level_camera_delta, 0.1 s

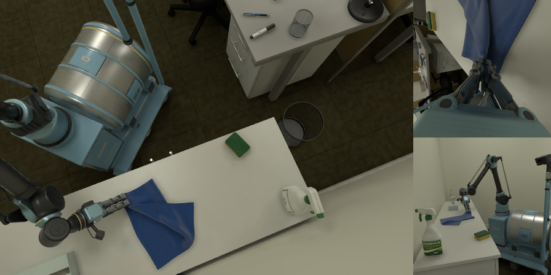R -329 1047 3, 59 71 38, -59 71 -40, 4. Camera 1099, 0 97 24, 100 0 0

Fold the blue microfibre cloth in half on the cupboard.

R497509497500500500498
